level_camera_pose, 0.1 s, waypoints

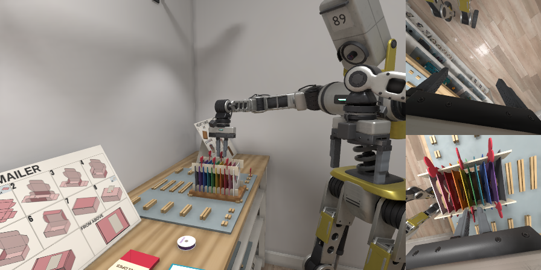R 77 273 1052, -5 99 -13, -94 0 35, 18. L 353 189 554, 0 100 0, 27 0 -96, 110. Base. Camera 441, 0 17 98, 100 2 0
R519568513495599487406500535018 L588547388500600500527500404110 B500500500

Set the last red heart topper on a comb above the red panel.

R519568513495599486406500535018 L588547389500600501528501404110 B501500500
